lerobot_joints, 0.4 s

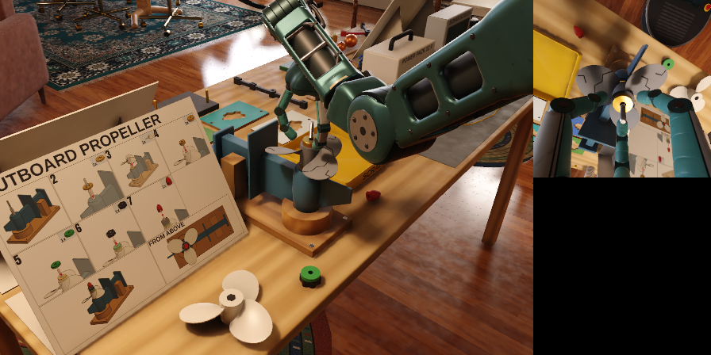R joints 29 38 73 -38 -96 -117, 495 -313 221, -1 0 -100, 21 98 0, 50, tips 0 -33 152, 29 17 152, -29 17 152. Torso joints 798. Base. Camera 125 440 674, 44 -71 -55, -85 -53 0
{"j1.pos": 29.5, "j2.pos": 38.3, "j3.pos": 73.5, "j4.pos": -38.4, "j5.pos": -96.1, "j6.pos": -117.4, "grip.pos": 34, "thumb_x.pos": 0.0, "thumb_y.pos": -32.6, "thumb_z.pos": 152.2, "index_x.pos": 29.0, "index_y.pos": 16.8, "index_z.pos": 151.9, "middle_x.pos": -29.0, "middle_y.pos": 16.7, "middle_z.pos": 152.4, "t1.pos": 798.3, "forward.pos": 0.0, "left.pos": 0.0, "turn_left.pos": 0.0}

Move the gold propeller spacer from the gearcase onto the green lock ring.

{"j1.pos": 29.4, "j2.pos": 38.0, "j3.pos": 72.8, "j4.pos": -38.3, "j5.pos": -95.1, "j6.pos": -116.6, "grip.pos": 14, "thumb_x.pos": 0.0, "thumb_y.pos": -20.8, "thumb_z.pos": 152.2, "index_x.pos": 14.1, "index_y.pos": 8.3, "index_z.pos": 152.1, "middle_x.pos": -18.4, "middle_y.pos": 9.9, "middle_z.pos": 152.5, "t1.pos": 798.3, "forward.pos": 0.1, "left.pos": 0.0, "turn_left.pos": 0.0}
